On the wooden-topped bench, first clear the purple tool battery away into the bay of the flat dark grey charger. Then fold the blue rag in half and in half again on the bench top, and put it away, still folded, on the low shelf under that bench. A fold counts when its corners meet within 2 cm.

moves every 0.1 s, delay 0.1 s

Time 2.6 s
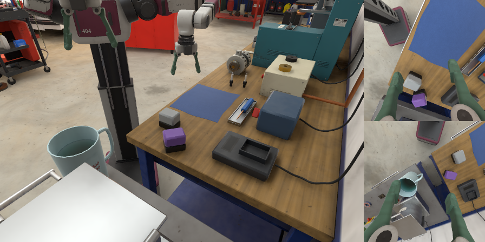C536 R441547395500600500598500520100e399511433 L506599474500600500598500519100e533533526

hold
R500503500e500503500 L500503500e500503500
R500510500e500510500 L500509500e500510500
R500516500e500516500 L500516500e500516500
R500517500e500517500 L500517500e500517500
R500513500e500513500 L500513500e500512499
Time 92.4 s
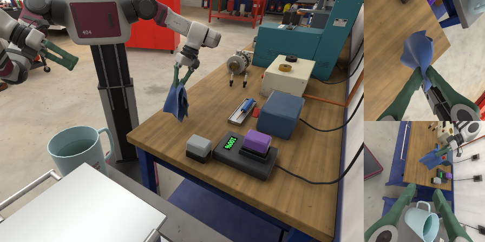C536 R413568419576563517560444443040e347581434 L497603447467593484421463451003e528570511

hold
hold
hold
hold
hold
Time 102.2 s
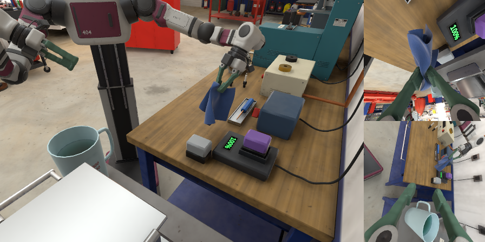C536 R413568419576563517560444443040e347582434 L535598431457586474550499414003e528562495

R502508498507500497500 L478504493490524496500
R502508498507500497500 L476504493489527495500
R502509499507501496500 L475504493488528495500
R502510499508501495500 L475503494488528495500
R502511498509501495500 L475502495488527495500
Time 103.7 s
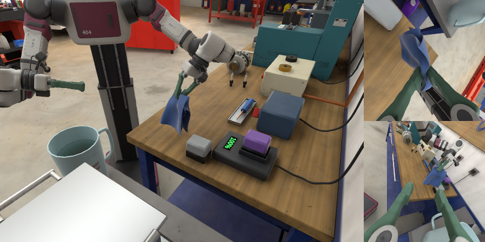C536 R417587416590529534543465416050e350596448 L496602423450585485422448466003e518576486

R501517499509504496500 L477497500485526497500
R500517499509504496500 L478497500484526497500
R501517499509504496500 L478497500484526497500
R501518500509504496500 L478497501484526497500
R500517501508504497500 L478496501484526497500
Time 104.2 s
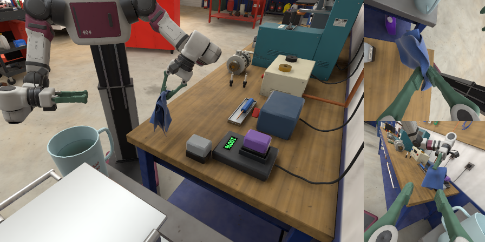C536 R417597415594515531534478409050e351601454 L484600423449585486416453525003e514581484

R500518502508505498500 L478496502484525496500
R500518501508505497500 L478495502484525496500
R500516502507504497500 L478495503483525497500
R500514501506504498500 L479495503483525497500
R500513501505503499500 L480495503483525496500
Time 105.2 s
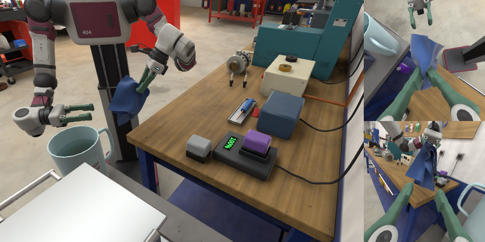C536 R417613417598500520520500402050e353606464 L461595426446582482476505597003e503588479

L500500500
L500500500500500500500
hold
L500499500
hold
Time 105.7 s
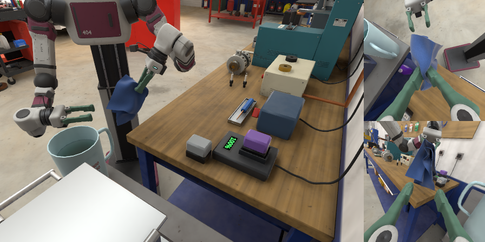C536 R417613417598500520520500402050e353606464 L461595426446582482477506597003e503588479

hold
hold
hold
hold
hold
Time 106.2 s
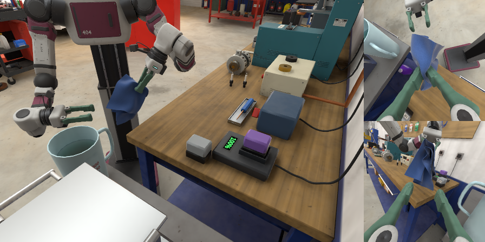C536 R417613417598500520520500402050e353606464 L461595426446582482477505597003e503588479

hold
hold
hold
hold
hold
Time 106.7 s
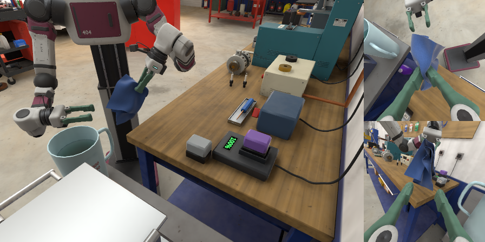C536 R417613417598500520520500402050e353606464 L461595426446582482477505597003e503588479

hold
hold
hold
hold
hold
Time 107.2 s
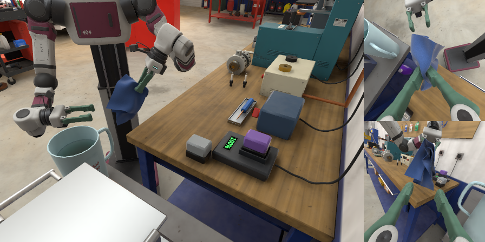C536 R417613417598500520520500402050e353606464 L461595426446582482477505597003e503588479

hold
L499500500500496500500
L499500499500491500500
L499500499500488500500
L499500500500486500500
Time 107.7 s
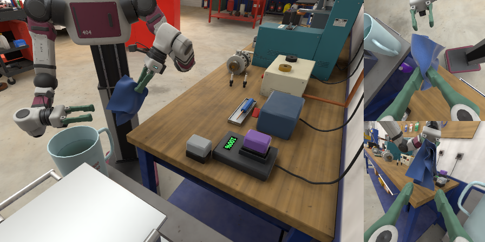C536 R417613417598500520520500402050e353606464 L460595425449582476465505594003e504589480

L499500499500483500500
L498500499500481500500
L498500499499481500500
L498499499500481500500
L498499499500483501500
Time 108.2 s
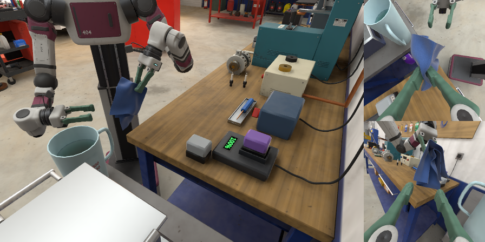C536 R417613417598500520520500402050e353606464 L459595425460582460435505576003e503591483

L498500499500485500500
L499500499500487500500
L499500499500489500500
hold
L500499500500498500500
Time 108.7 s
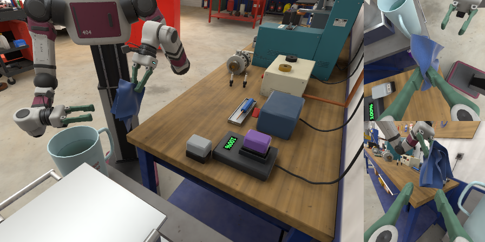C536 R417613417598500520520500402050e353606464 L459595424469582452420505560003e500594483

hold
hold
L500500500
hold
hold
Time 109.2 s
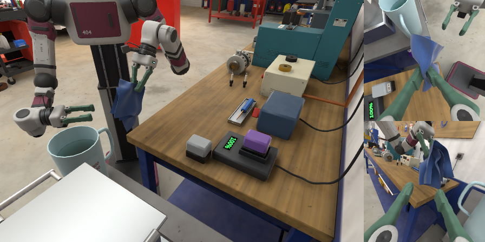C536 R417613417598500520520500402050e353606464 L459595424470582452420505559003e499594483

hold
L500500500
hold
hold
hold
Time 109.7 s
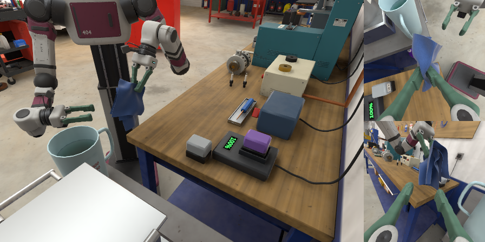C536 R417613417598500520520500402050e353606464 L459595424470582452420505559003e499594483

hold
hold
hold
hold
hold
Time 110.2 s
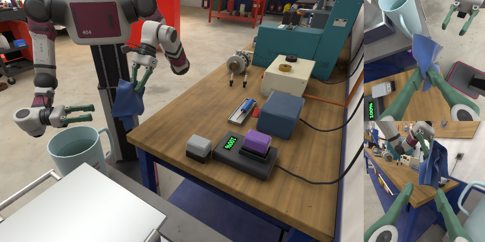C536 R417613417598500520520500402050e353606464 L459595424470582452420505559003e499594483

hold
hold
hold
R504501501500502500490
R508503503500503499500
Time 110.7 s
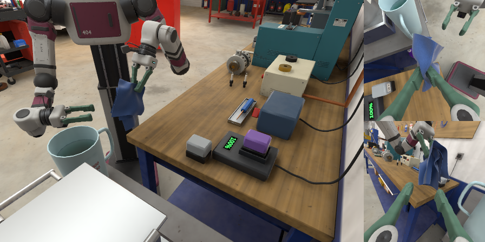C536 R418613417598500519519500402050e353606464 L459595424470582452420505559003e499594483

R511504504500504499500
R513504503500505499500
R514503504501505499500
R516503504501506499500
R517502504500506499500
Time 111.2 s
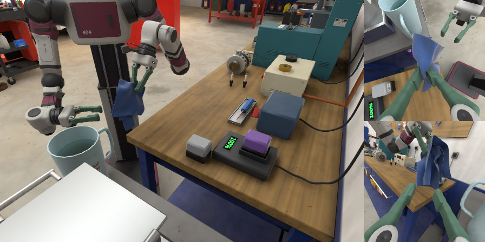C536 R426616419600498509509500400040e359609471 L459595424470582452420505559003e499594483

R518501504500504500500
R518500503500500503500
R517499501500497504500
R515498500499496504500
R513498500500496504500
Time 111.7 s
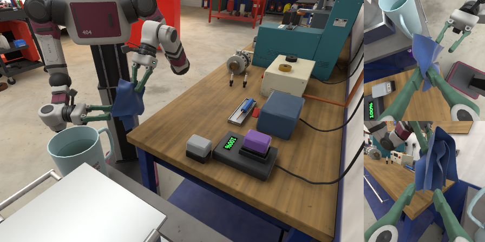C536 R435616420600502510510500400040e365608472 L459595424470582452420505559003e499594483

R511498499500496504500
R509498499500496504500
R505499500500498502500
hold
R500499501
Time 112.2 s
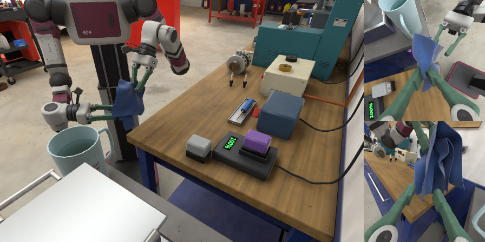C536 R439615420599507514514501401040e367607468 L459595424470582452420505559003e499594483

R500499501500500500460
R500500500
hold
hold
hold
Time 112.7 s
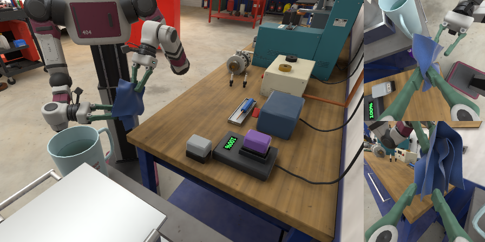C536 R439615420599507514514501401031e367607468 L459595424470582452420505559003e499594483

hold
hold
hold
hold
hold
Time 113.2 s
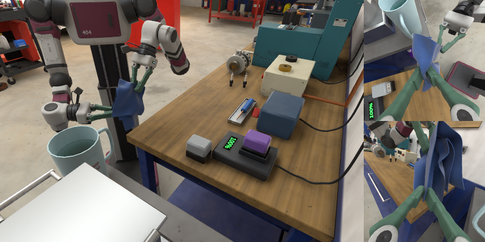C536 R439615420599507514514501401002e367607468 L459595424470582452420505559003e499594483

hold
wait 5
L500500500500500500540
L500500500500500500540
L500500500500500500540
L500500500500500500540
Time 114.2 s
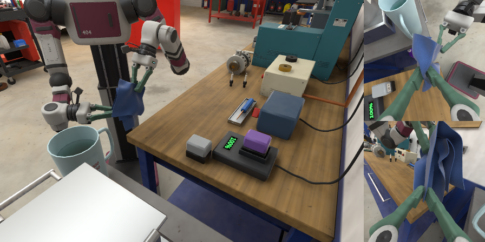C536 R439615420599507514514501401001e367607468 L459595424470582452420505559003e499594483

L500500500500500500540
L500500500500500500538
hold
hold
hold
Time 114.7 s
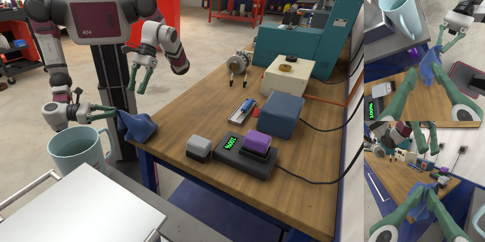C536 R439615420599507514514501401001e367607468 L459595424470582452420505559037e499594483

hold
hold
hold
hold
hold
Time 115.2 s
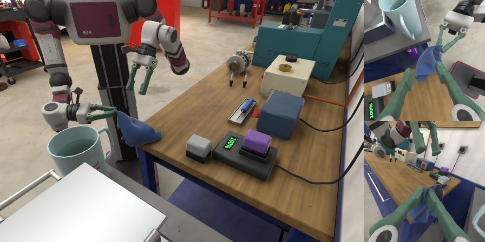C536 R439615420599507514514501401001e367607468 L459595424470582452420505559050e499594483

hold
R499495500500500501500 L503497502501503500500
R498488500499499504500 L508493504501507501500
R498483501498499506500 L513491505502511502500
R499480501499499505500 L516492506502513502500
R498478501499499506500 L518493507502514502500
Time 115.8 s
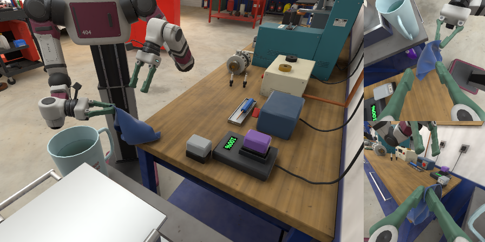C536 R439610420598513515515500401001e366607468 L462593425464583457426503567050e506589484

R497476501499498507500 L520495508503516502500
R497473500499498507500 L521497507502518503500
R498471500498498508500 L521499507502518504500
R498468501498498509500 L521505507500516504500
R499466502498498509500 L519511506497514505500
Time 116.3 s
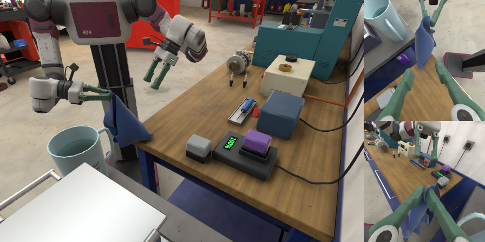C536 R437596420595527517517500402001e365605462 L473590429448582475451496587050e517580489

R499465502498498509500 L517515506496511505500
R499465502498498508500 L516517506497509505500
R500465502499499507500 L513518505497508504500
R500465502499500507500 L510518503497507503500
R499467502498500506500 L506513502498505502500
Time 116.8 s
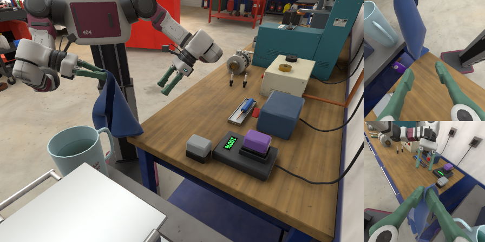C536 R437575421588544518520500402001e367593444 L484599433435574483472498596050e518582497

R499469502498499506500 L502505501
R499470503499499506500
R500473503499500505500 L500500500
R500476502499500504500 L500500500500500500500
R500478502499500504500
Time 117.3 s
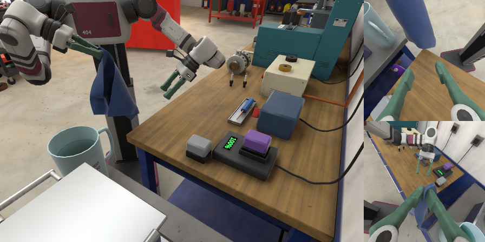C536 R437558423582555516520499402001e370579432 L485602433434573484476499597050e518582497

R500480502499500504500
R500481502499500503500
R499487501
R499495500500500501500
R500499500
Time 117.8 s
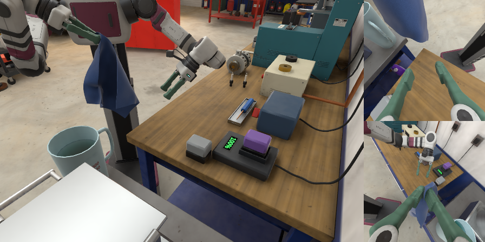C536 R437549423579559516520499402001e372570427 L485602433433573484476499597050e518582497

hold
hold
hold
hold
hold
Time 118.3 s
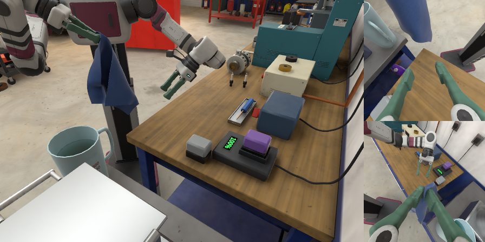C536 R437549423579560516520499402001e372570427 L485602433434573484476499597050e518582497

hold
hold
hold
hold
hold
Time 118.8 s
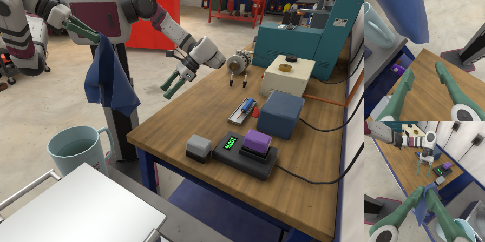C536 R437549423579560516520499402001e372570427 L485602433434573484476499597050e518582497

hold
hold
hold
hold
hold
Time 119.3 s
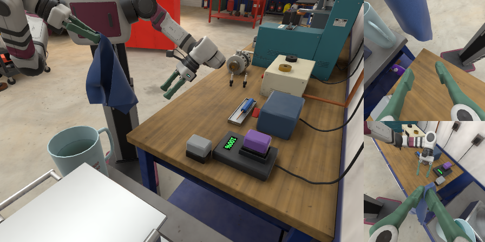C536 R437549423579560516520499402001e372570427 L485602433434573484476499597050e518582497

hold
hold
hold
hold
hold
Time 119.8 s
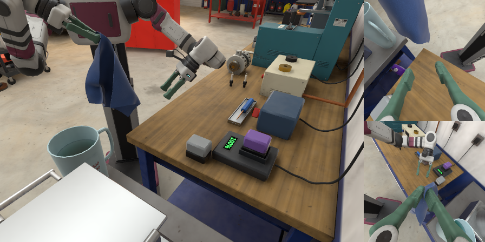C536 R437549423579560516520499402001e372570427 L485602433434573484476499597050e518582497

hold
hold
hold
hold
hold
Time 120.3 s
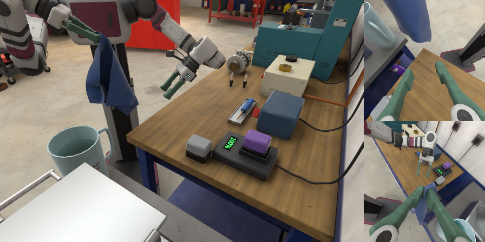C536 R437549423579560516520499402001e372570427 L485602433434573484476499597050e518582497

hold
hold
hold
hold
hold
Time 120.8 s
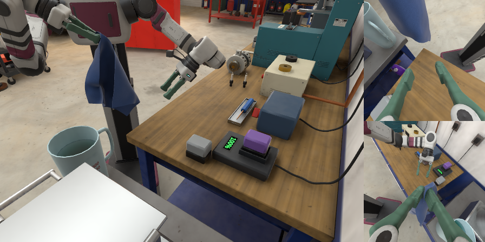C536 R437549423579560516520499402001e372570427 L485602433434573484476499597050e518582497

hold
hold
hold
hold
hold
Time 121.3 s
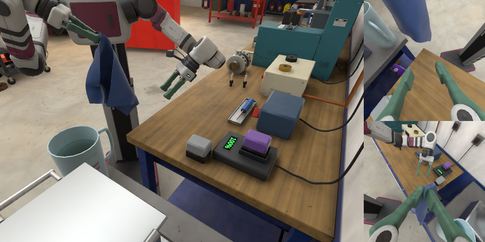C536 R437549423579560516520499402001e372570427 L485602433434573484476499597050e518582497

hold
hold
hold
hold
hold
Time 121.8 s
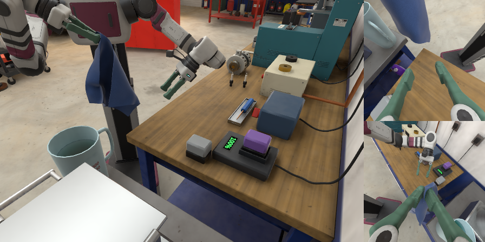C536 R437549423579560516520499402001e372570427 L485602433434573484476499597050e518582497

hold
hold
hold
hold
hold
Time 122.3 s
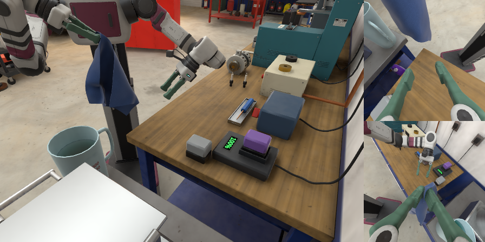C536 R437549423579560516520499402001e372570427 L485602433434573484476499597050e518582497

R499500499492495499500 L500500501500501502500
R499500498484489498500 L499501501500501504500
R500500497480486497500 L499501501499501504500
R500501496478485496500 L499501502499501504500
R500501496477484497500 L499501502499501505500
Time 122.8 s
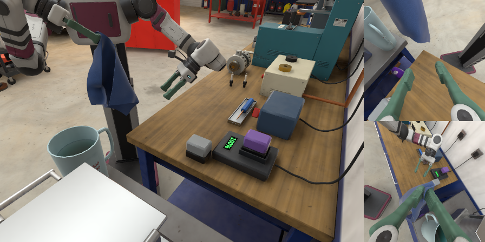C536 R437549422578561514536475410001e372570427 L485602433430569485477498597050e518583497

R500501496476484497500 L498501501499501505500
R501500496476484497500 L499502501499501505500
R501501496477483497500 L499501502499501505500
R500501496477483498500 L499501502499501505500
R500501496477483498500 L499501501499501505500
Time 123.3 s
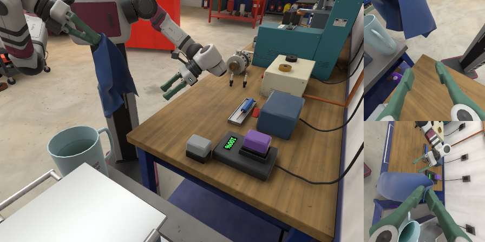C536 R437550420578562511557439445001e372569426 L484603434423562485479498598050e517584499

R500501496477483498500 L500501501499500505500
R500501495476483497500 L500501501499500505500
R500501495476483498500 L500502501499501505500
R500501496477483498500 L500501501498501505500
R501501496477483498500 L500501501498500505500
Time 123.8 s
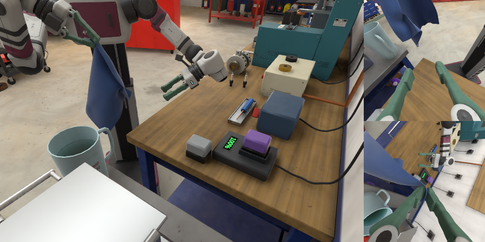C536 R437550417577563508563423504001e371568426 L484603435416553485481498598050e515586499

R501501496477483499500 L500501501499500505500
R500500497477483499500 L500501501499500504500
R500501496477483499500 L500501501499500503500
R500501496477483499500 L500501501498500504500
R500501496478483499500 L501501501498499504500
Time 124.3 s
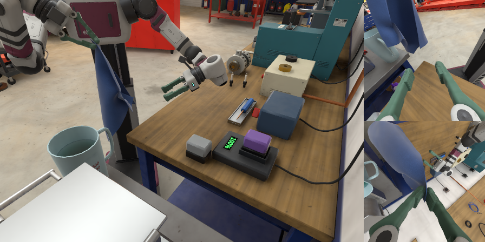C536 R437551415576565505553433552001e372568426 L484604435413546484481499598050e515587500

R500501496481485499500 L501501501499499503500
R500500498485489500500 L500500501499500503500
R500500499492494500500 L500500500
R500500500497498500500 L500500500500500501500
hold
